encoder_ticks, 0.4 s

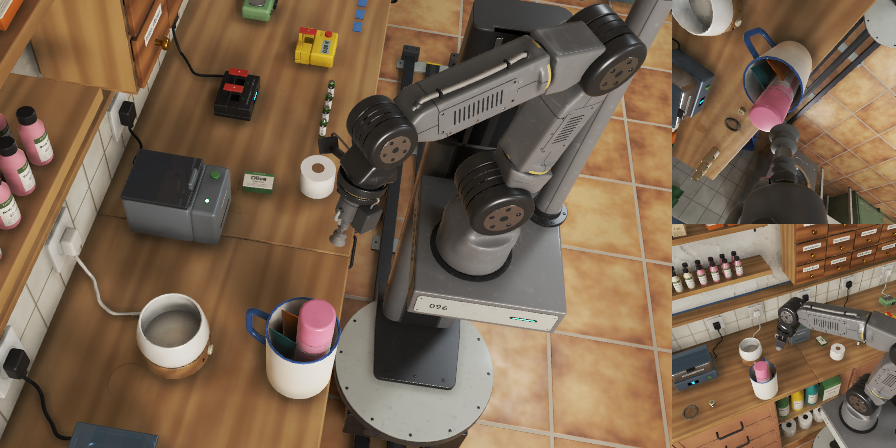R joints 72 -17 17 116 11 64 74, 291 -262 301, 23 -18 -96, -71 64 -29, 40. Torso joints 480. Camera 902 -267 1169, -59 0 -80, -12 99 9
2871,1856,2246,3371,2171,2778,2885,40,480

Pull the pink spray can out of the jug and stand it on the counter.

2834,1946,2326,3342,2114,2706,2944,40,480
